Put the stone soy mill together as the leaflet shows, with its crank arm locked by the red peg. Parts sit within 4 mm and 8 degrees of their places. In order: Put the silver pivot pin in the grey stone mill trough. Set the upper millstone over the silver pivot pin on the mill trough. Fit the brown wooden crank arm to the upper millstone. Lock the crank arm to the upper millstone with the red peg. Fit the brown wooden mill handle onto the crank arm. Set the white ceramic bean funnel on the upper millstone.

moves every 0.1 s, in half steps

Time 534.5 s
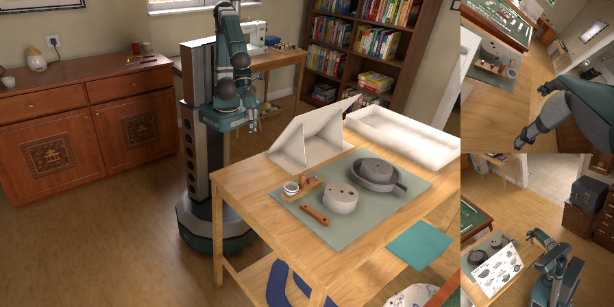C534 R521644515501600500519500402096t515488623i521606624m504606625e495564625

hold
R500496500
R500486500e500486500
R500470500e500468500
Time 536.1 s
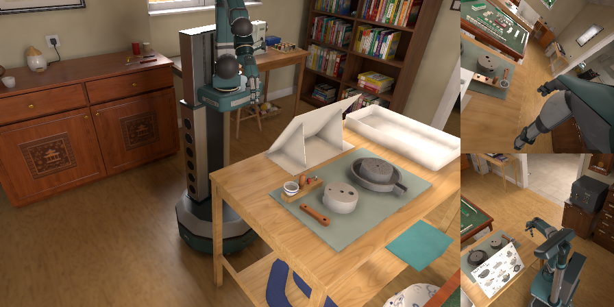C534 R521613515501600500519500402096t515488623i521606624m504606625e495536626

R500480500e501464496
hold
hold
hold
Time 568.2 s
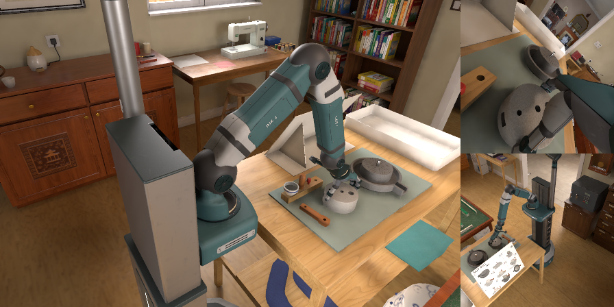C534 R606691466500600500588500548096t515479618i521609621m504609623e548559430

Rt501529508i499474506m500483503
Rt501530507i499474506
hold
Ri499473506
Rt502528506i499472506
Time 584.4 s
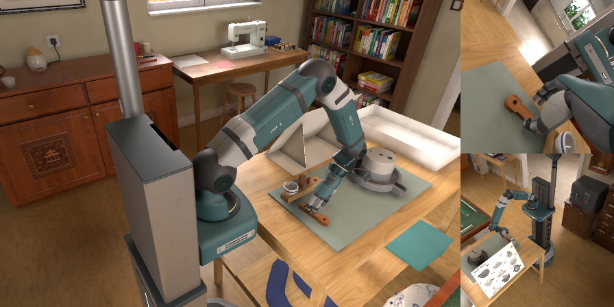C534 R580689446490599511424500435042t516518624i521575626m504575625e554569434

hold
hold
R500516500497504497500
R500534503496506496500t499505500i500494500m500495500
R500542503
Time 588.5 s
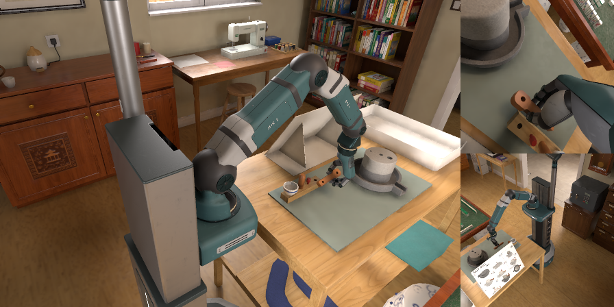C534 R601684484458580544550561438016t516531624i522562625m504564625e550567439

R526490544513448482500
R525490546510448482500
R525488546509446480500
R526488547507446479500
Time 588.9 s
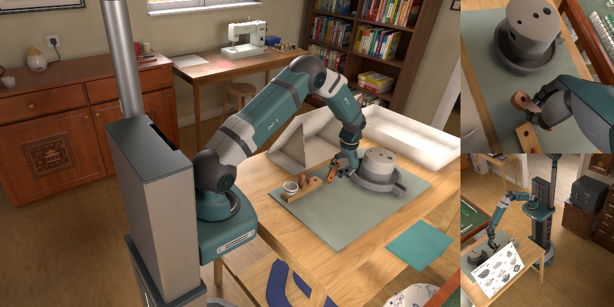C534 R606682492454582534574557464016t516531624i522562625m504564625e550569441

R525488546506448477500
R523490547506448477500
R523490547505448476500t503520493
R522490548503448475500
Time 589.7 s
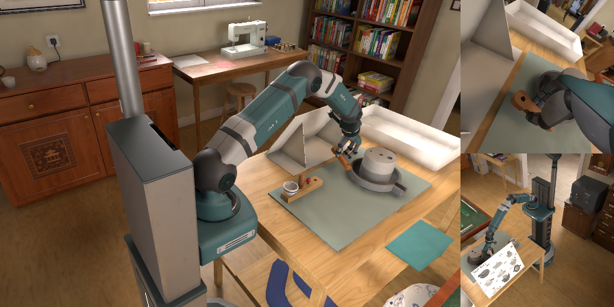C534 R618677512472596504589524537016t516531624i522562625m504564625e549575447

R521492544498452469500
R521490544496452467500
R521492541495454469500
R521496538493460470500
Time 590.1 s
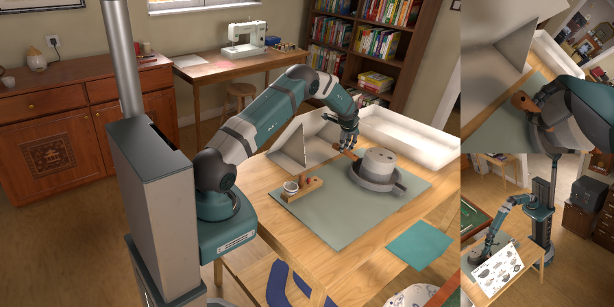C534 R623676521494600495575507566016t516531624i522562625m504564625e549578450

R519498529496470476500
R514500517497480483500
R507498507499490490500
hold
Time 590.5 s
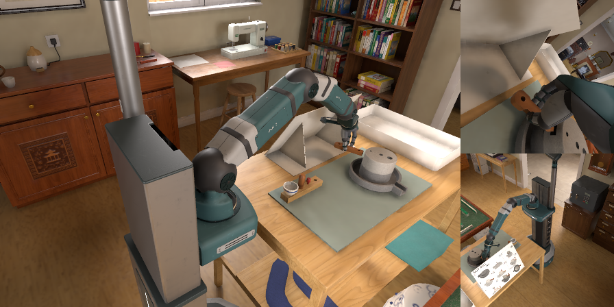C534 R627676525508599493563501577016t516531624i522562625m504564625e549581451

R500500500
hold
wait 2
R501500499503502500500
R504498496504506501500
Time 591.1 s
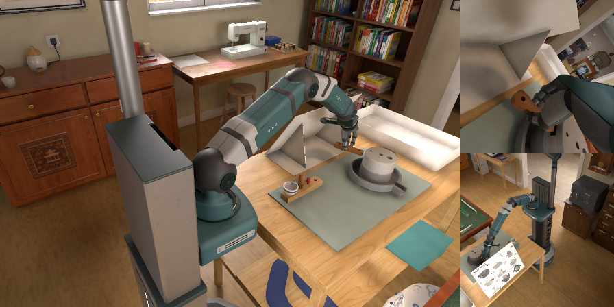C534 R627676525509599493564500577016t516531624i522562625m504564625e549581451

R507498493504506501500
R510498493503504500500
R510498493
R510498493500502500500
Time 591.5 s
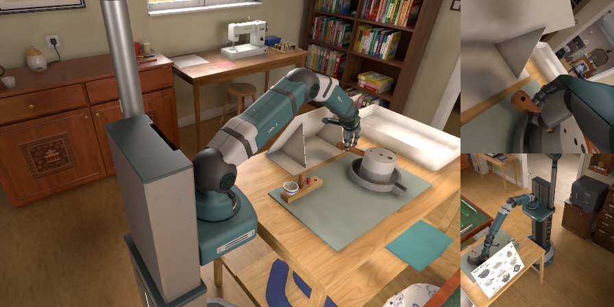C534 R629675523508600495566498575016t516531624i522562625m504564625e550581451

R510500493
R510500493500502500500
R510502493
R510502493500502500500
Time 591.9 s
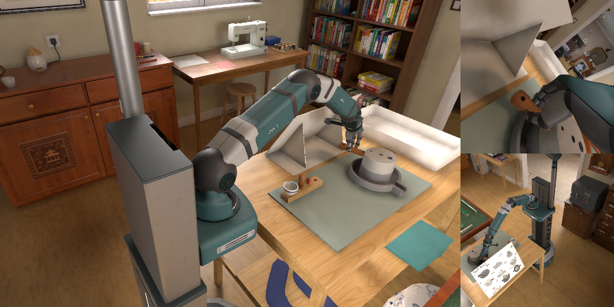C534 R631676522508600495567498574016t516531624i522562625m504564625e551581450

R511502494
R510500493
R510500493500502500500
R509498492
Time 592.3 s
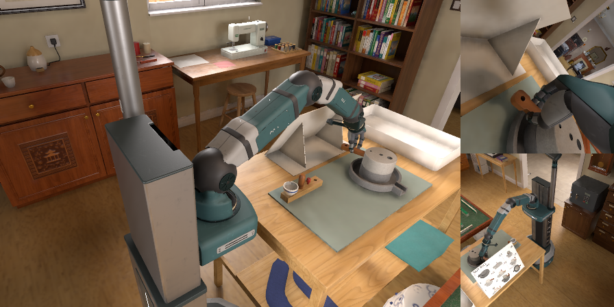C534 R633676521508600495568498573016t516531624i522562625m504563625e552582450

R509500492
R509500492500502500500
R509500492
R509500492
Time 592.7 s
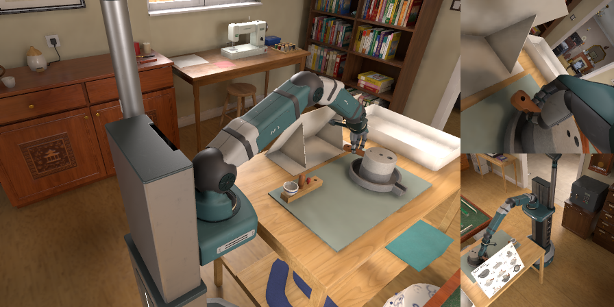C534 R635676519508600494569498572016t516531624i522562625m504563625e553582449

R509500492500502500500
R507500493
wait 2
R503500497t502519493i498487495m500495498
R507500496500502500500t501516495i499489496m500496499
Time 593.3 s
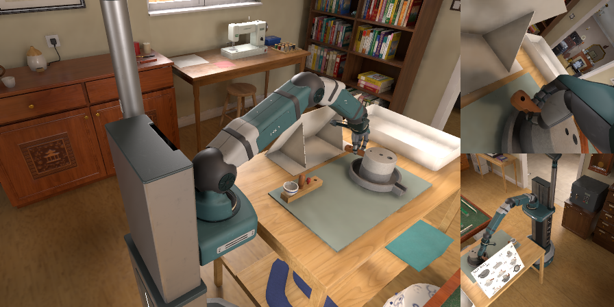C534 R636676518508600494569498572016t516531624i522562625m504563625e553583448

R510500499504508504500t501515496i499490497
R514500503508516509500t501513496m500497499
R520500506513524510500t500513496i499491497
R524500507515528513500t500513496i499492497
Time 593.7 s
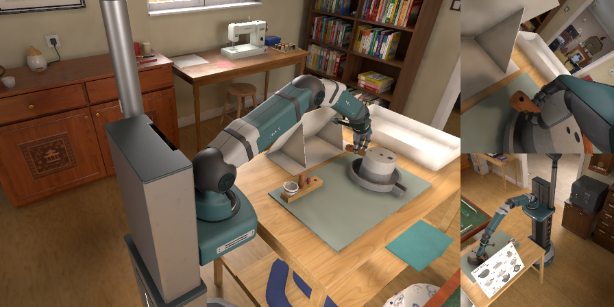C534 R637676519503600499576499565017t517530624i521561625m504563625e554585449

R525500509518530513500t500513496m500498499
R525500509520530512500t500513496i499494498
R523500509518526510500
R520500506514522506500
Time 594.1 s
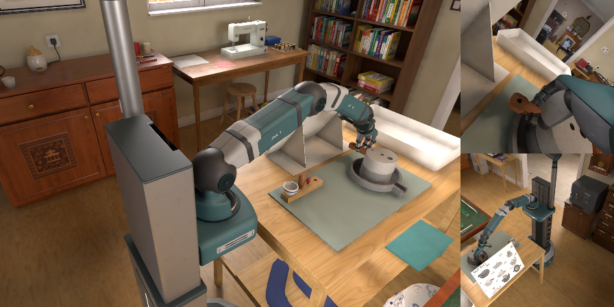C534 R641676522495599511588499548018t516529624i520561625m504563625e556590449

R513498502508512503500
hold
hold
hold
hold
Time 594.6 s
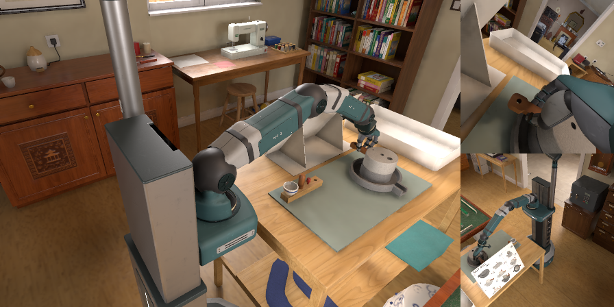C534 R642676522494599515590499543018t516529624i520561625m504563625e557591449

R506500500504506501500
R510500502506510503500
R510500502508510503500t500512497m500499500
R510498502507510501500
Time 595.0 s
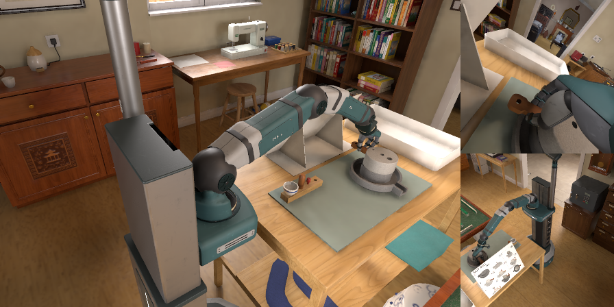C534 R643676523493598520593499538018t516529624i520561625m504564625e557591449

R508498500504506501500i500495499
Rt501513496
hold
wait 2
R501498499t500506499i500497499m500499500
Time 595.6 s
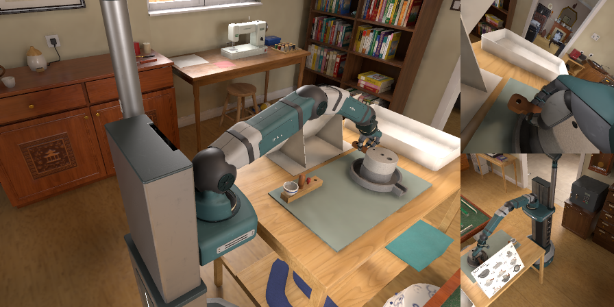C534 R644676523493598521593499536018t516529624i521561625m504564625e557592449

R501494499t500500501i500499500m500499500
R503484500t500498500i500502500m500502500
R500472500t500496500i500504500m500505500
R493454496500506506500t500492499i500511500m500509500
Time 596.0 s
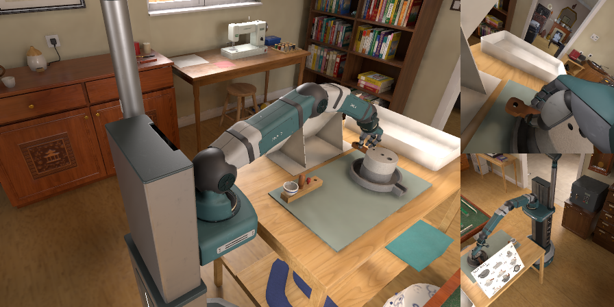C534 R644672522493598521593499536025t516525624i521564625m504567625e557590448

R485442490501512516500t500494500
R472444480500524528500
R458454471500536540500
R451468467498544544500
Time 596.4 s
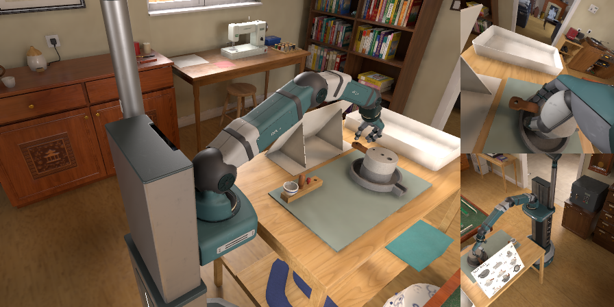C534 R637661518476594525597520516037t516520624i521573625m504573625e554582446

R448480464494546545500t499500500
R448492464491548545500
R447498465488548542500
R447500465487548538500
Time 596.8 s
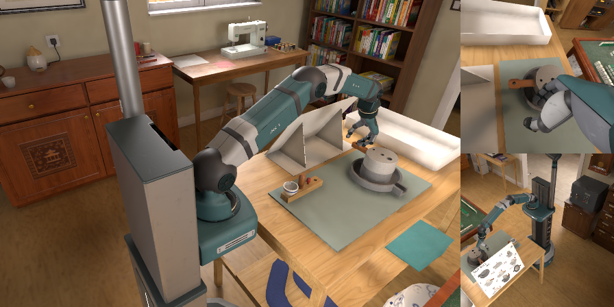C534 R625659511459586531586548482037t515520624i521573625m504573625e553577445

R445504464484550538500
R444508465480550537500
R444510465477550534500
R442512464474550531500
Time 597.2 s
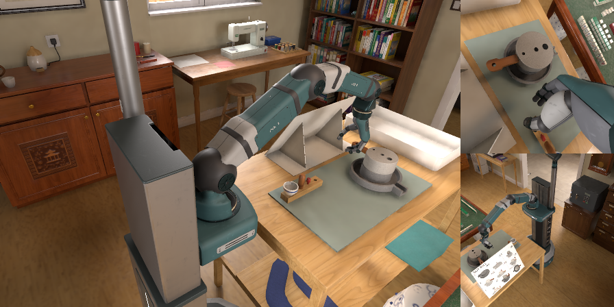C534 R613660504451579537559561447037t515520624i521573625m504573625e552576445

R441512465470550529500
R442514467467550526500
R442518467464548524500
R440520467460546522500
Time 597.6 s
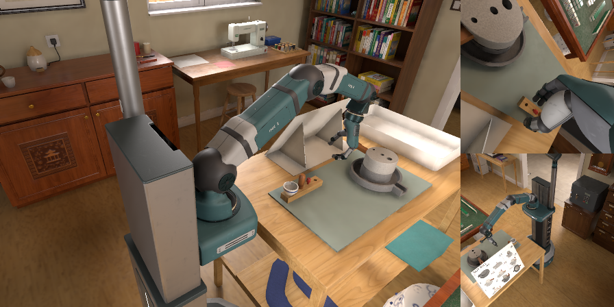C534 R601663497450579536524552418037t515520624i521573625m504573625e551577446

R438522465457546519500
R438526468455544516500
R440528470453540515500
R441530471452536511500
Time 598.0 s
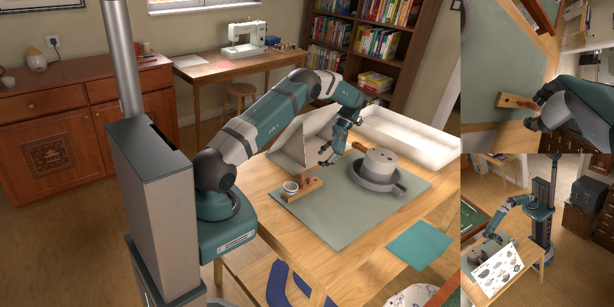C534 R589668489451584525491524403037t515520624i521573625m504573625e551580450

R447532474453532509500
R459534481463522505500
R475530488476514504500
R487518493489506503500
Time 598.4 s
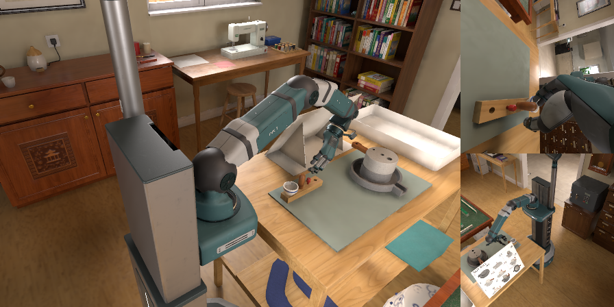C534 R582674486452587513477502403037t515520624i521573625m504573625e551587453

R494508497496502501500
hold
R500500500
Ri500501500
Rt500497501i500505501m500496498
Rt500487502i498516502m500483487
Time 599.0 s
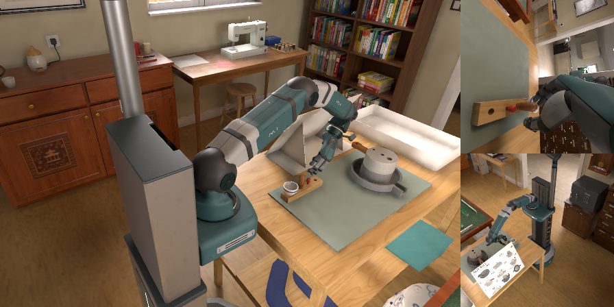C534 R581675485451587512476500403039t515519625i521575626m504572625e551588454

Rt500476500i496524500m501472467
Rt500473498i495523498m502477459
Rt501480497i497516497m502489466
Ri498508498m501497485
